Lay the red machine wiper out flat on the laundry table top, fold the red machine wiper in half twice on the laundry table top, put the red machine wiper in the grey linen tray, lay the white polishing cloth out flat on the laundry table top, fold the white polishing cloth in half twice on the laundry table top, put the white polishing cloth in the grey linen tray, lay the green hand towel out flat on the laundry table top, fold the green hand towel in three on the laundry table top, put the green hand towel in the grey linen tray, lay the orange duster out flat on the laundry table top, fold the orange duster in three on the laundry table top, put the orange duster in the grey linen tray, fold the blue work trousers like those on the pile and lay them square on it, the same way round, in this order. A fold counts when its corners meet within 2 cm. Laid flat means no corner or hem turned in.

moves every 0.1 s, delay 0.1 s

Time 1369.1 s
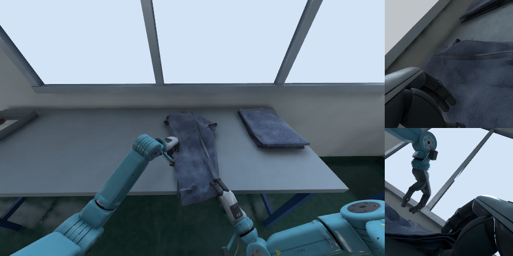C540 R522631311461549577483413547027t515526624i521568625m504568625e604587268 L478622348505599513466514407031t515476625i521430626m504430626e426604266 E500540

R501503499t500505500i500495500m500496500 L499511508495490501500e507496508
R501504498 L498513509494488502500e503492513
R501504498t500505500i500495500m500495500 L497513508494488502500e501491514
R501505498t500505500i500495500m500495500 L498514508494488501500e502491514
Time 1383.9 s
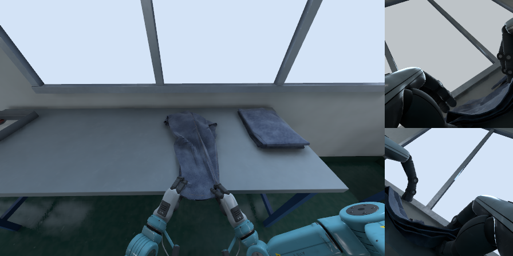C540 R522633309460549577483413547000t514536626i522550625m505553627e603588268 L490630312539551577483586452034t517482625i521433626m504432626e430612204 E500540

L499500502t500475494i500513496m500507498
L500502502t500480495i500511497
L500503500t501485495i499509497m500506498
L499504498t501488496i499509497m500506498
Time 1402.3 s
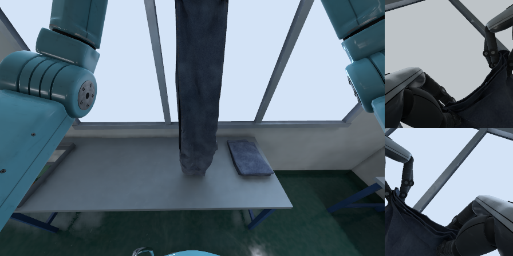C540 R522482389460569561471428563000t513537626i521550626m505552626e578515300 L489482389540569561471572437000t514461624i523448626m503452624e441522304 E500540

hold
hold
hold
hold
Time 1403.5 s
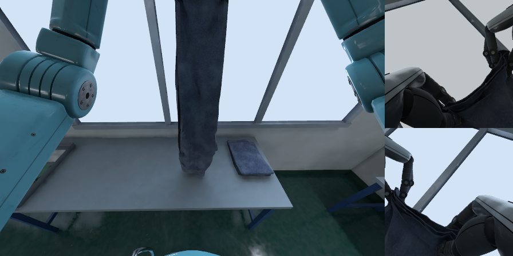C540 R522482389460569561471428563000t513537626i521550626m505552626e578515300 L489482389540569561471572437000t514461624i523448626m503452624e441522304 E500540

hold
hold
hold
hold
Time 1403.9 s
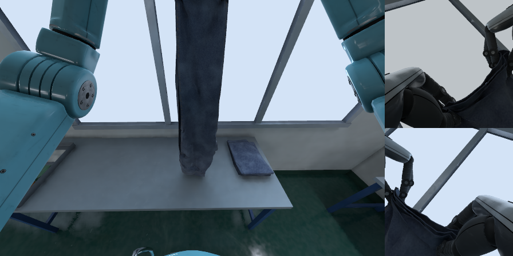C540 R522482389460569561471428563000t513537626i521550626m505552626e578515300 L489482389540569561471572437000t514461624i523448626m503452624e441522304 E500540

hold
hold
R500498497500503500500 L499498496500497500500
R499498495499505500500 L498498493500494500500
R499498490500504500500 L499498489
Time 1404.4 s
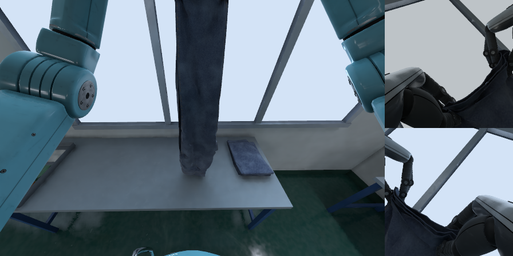C540 R522482388462569561472428564000t513537626i521550625m505552626e579515300 L489482388538569562472572436000t514461624i523448626m503452624e440523304 E500540

R500498486 L500497485
R501499481 L500497480e490505501
R501499476 L500498476e484504501
R501499471 L500499472e478502500
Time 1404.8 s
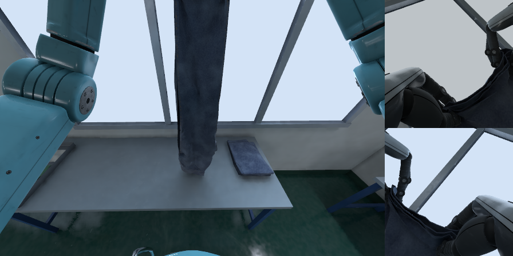C540 R522482383463569563474428564000t513537626i521550625m505552626e582516299 L489482383536569563474572436000t514461624i523448626m503452624e438525305 E500540

R500499467 L499498468e475499498
R501499464 L499499464e476498497
R501499462 L500499461e481499497
R501498460 L500499459
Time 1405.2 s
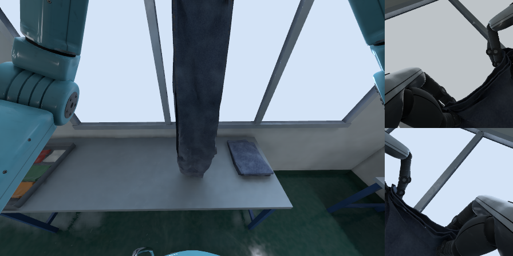C540 R522482371463569563474428564000t513537626i521550625m505552626e591518296 L489482371536569563474572436000t514461624i523448626m503452624e428526304 E500540

R500499459 L499500458
R499499458 L498499458499500500500
R499499457 L498498458
R500498457 L499497457
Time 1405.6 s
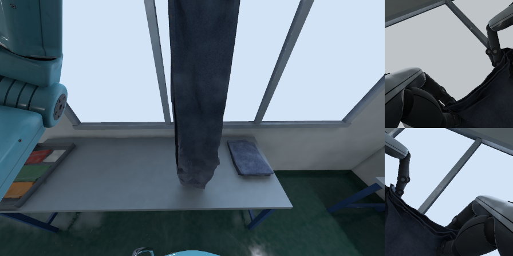C540 R522482352463568563474427564000t513537626i521550625m505552626e598518292 L488482351536569563474572436000t514461624i523448626m503452624e423527303 E500540

R500498457 L500498457
R501498459 L501498459
R501499462 L501498461
R501499465 L500499464
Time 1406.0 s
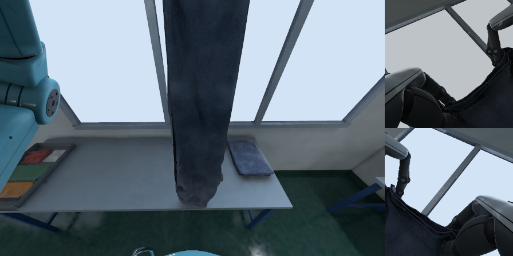C540 R522482334463568563474427564000t513537626i521550625m505552626e602515289 L488482334536569563475572436000t514461624i523448626m503452624e422523303 E500540

R500499468 L500499467e495485494
R500499471e504489492 L500499472e489482492
R500499474 L500499476e487481491
R500499479 L500499480e487483490
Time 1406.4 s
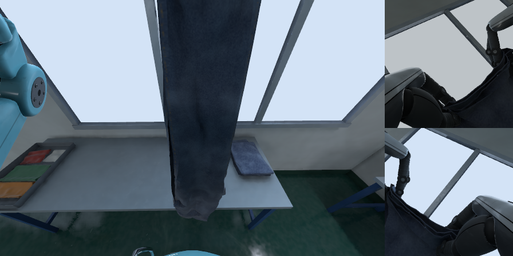C540 R523482321463569563474428564000t513537626i521550626m505552626e604512286 L489482321536569563474572436000t514461624i523448626m503452624e419517300 E500540

R500499485 L500500484e488485490
R500498490 L500499489e491488492
R500498493 L500498493e493491494
R500499496
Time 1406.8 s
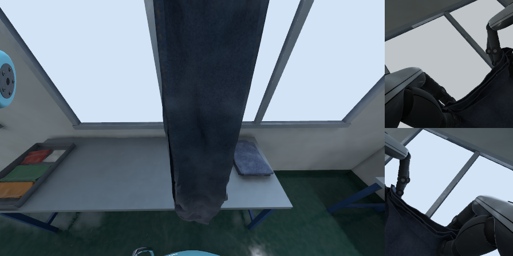C540 R523482315463569562474428564000t513537626i521550626m505552626e604510285 L489482315536569563474572435000t514461624i523448626m503452624e415512296 E500540

hold
hold
hold
hold
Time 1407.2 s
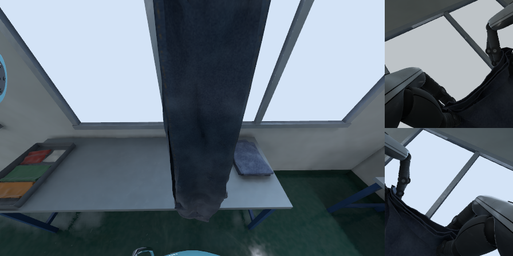C540 R523481315463569562474428564000t513537626i521550625m505552626e604510285 L489482315536569562474572435000t514461624i523448626m503452624e414512296 E500540

hold
hold
R500500499
R500502499e497502502 L500501499e501502500
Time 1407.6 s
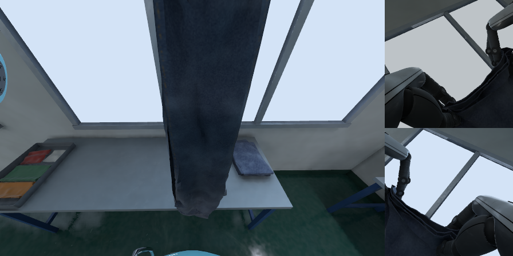C540 R522482315463569562474428564000t513537626i521550625m505552626e604510285 L489482315536569562474572435000t514461624i523448626m503452624e415512296 E500540

R500507500e495509504 L500506499e503508501
R499513500e494516506 L500513499e504515502
R500519500e495521506 L500519500e504521503
R500523500e496524506 L500523500e503524503
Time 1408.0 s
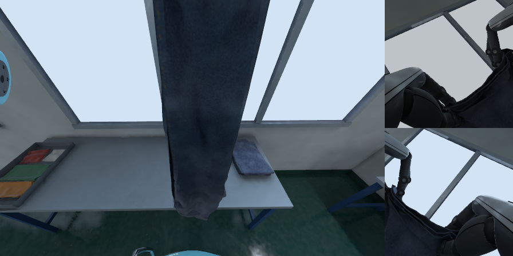C540 R522482315463569562474428564000t513537626i521550625m505552626e603511286 L489482315536569562474572435000t514461624i523448626m503452624e415512297 E500540

R500524499e497524505 L500524500e502524502
R500520499e496521503 L500519499e502521501
R500519499e497521503 L500519499e503521501
R501520499e497521503 L500520499e502522501
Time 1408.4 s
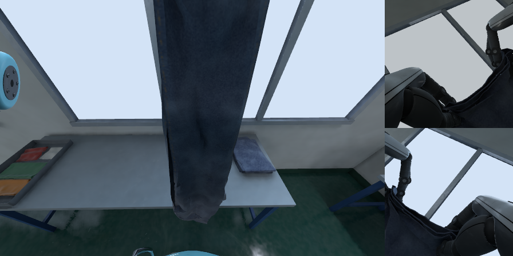C540 R522483315463569562474428564000t513537626i521550625m505552626e601513288 L489483315536569562474572435000t514461624i523448626m503452624e416514298 E500540

R500520500e497521503 L500520499e502521501
R500520500e497520503 L500520500e502521501
R500519500e497520503 L500519500e502520501
R500518499e497519502 L500518499e502519501
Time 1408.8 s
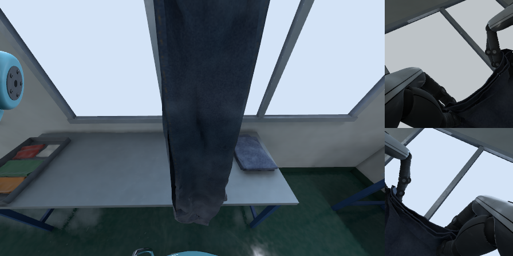C540 R522484314463569562474428564000t513537626i521550625m505552626e600514289 L489484314536569562474572435000t514461624i523448626m503452624e417514298 E500540

R500519500e497520502 L500519499e502520501
R500520499e497521503 L500520499e502521501
R500520500e497521503 L500520500e502521502
R500519500e497519503 L500518500e502520502
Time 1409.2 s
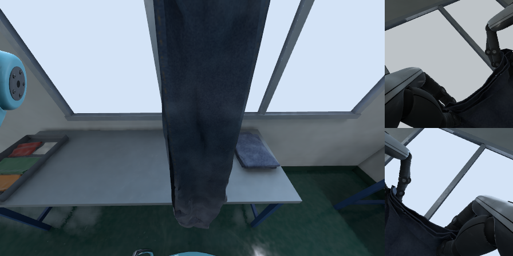C540 R522483314463569562474428564000t513537626i521550625m505552626e599515290 L489484314536569562474572435000t514461624i523448626m503452624e418516299 E500540

R501518500e497518502 L500517500e502519502
R501518499e497518502 L499517499e502519501
R500519499e496519503 L499518499e502520502
R500518499500500500500e496519504 L500518499e503519502
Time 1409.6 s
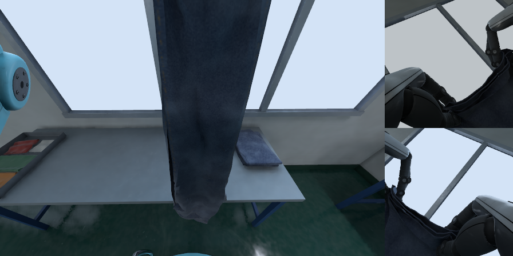C540 R522483313463569562474428564000t513537626i521550625m505552626e598516291 L489483313536569562474572435000t514461624i523448626m503452624e419516299 E500540

R500515499e495517503 L500515499e503517501
R500509499e494512503 L500509499e504512500
Re495505502 Le504506500
hold
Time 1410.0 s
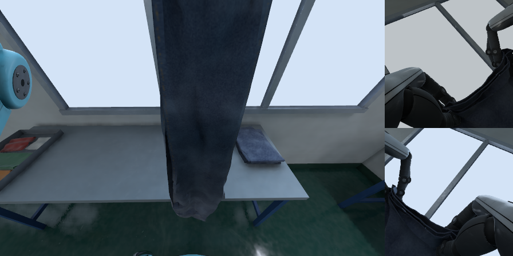C540 R522482313463569562474428565000t513536626i521550625m505552626e597514291 L489482312536569562474572435000t514460624i523448626m503452624e420514298 E500540

hold
hold
hold
hold
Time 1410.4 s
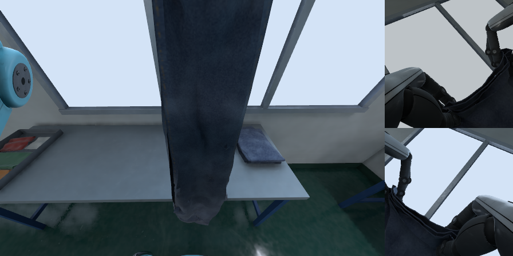C540 R522481312463569562474428564000t513537626i521550625m505552626e596513291 L489481312536569562474572435000t514460624i523448626m503452624e421514299 E500540

hold
hold
hold
L500500499
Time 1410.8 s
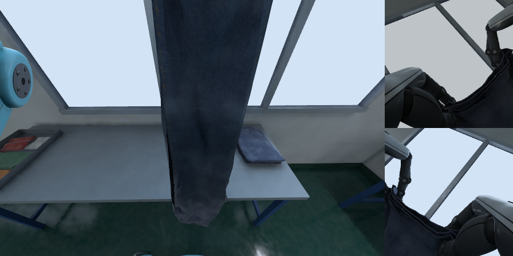C540 R522481312463569562474428564000t513536626i521550625m505552626e596513291 L489481312536569562474572435000t514460624i523448626m503452624e421514299 E500540

hold
hold
hold
hold
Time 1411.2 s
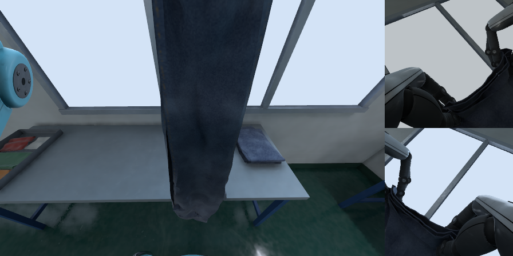C540 R522481312463569562474428564000t513536626i521550625m505552626e596514291 L489481312536569562474572435000t514460624i523448626m503452624e421514299 E500540

hold
hold
hold
hold
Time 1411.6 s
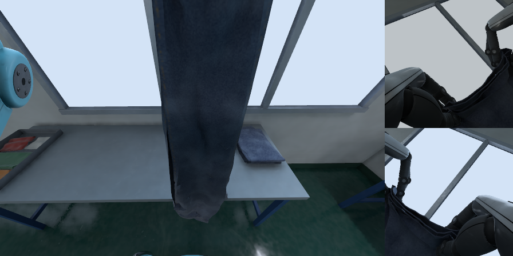C540 R522481312463569562474428564000t513536626i521550625m505552626e596514291 L489481312536569562474572435000t514460624i523448626m503452624e421514299 E500540

hold
hold
hold
hold
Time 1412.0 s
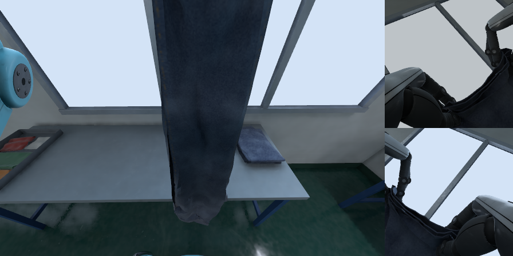C540 R522481312463569562474428564000t513536626i521550625m505552626e596514291 L489481312536569562474572435000t514460624i523448626m503452624e421514299 E500540

hold
hold
hold
hold
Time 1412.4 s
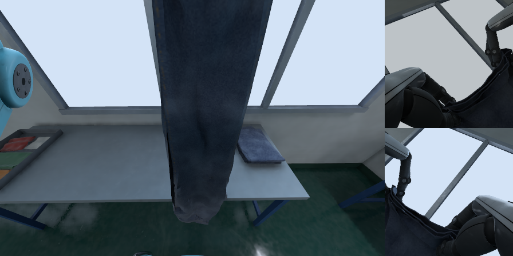C540 R522481312463569562474428564000t513536626i521550625m505552626e596514291 L489481312536569562474572435000t514460624i523448626m503452624e421514299 E500540

hold
hold
hold
hold
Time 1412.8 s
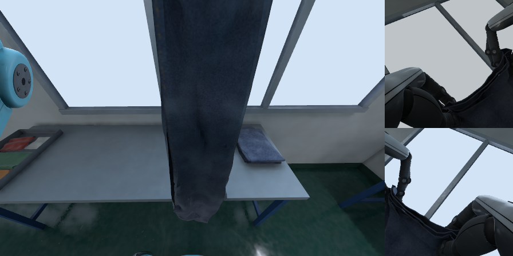C540 R522481312463569562474428564000t513536626i521550625m505552626e596514291 L489481312536569562474572435000t514460624i523448626m503452624e421514299 E500540

hold
hold
hold
hold
